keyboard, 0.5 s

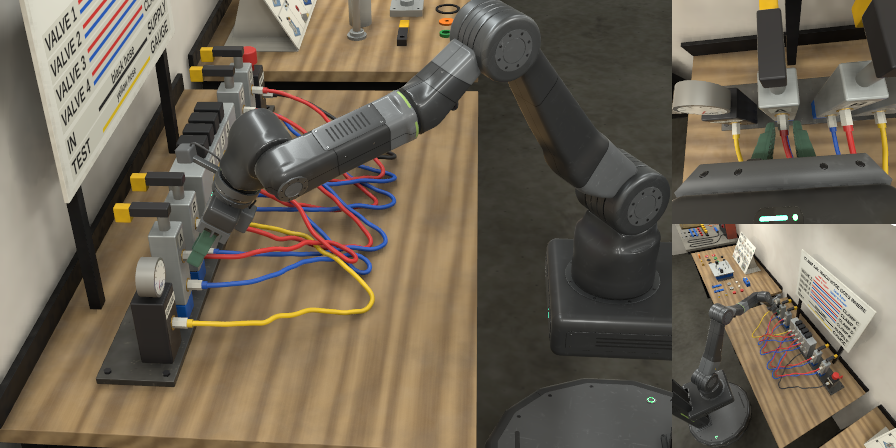R -254 892 1314, -51 86 6, 11 0 99, 25. Base. Camera 1025, -3 54 84, 100 5 0

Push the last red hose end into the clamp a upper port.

> d55 r45 w18 l2 z40
